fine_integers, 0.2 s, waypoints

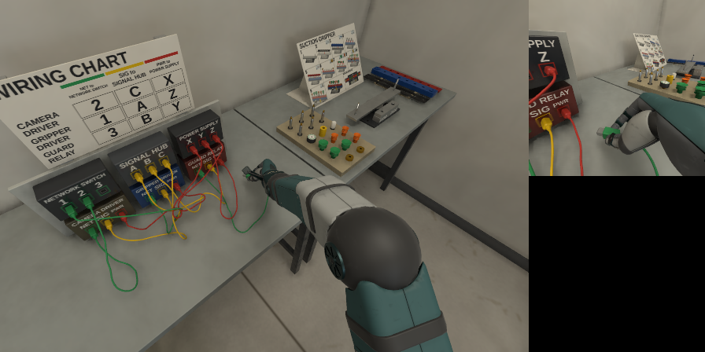R 292 705 62, -31 59 -75, 89 46 0, 1, tips 15 37 124, 16 61 126, 7 45 63. Base. Head 53 49. Camera -13 236 698, 40 52 -75, 79 -61 0
29215,70536,6229,-12828,-21184,-4891,86,1479,3717,12422,1553,6091,12555,679,4516,6335,0,0,0,9184,8491

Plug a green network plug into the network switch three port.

29294,70499,6903,-12710,-21233,-4827,25,1996,7435,10388,2334,2331,10459,676,4525,6336,4,0,-2,9180,8490
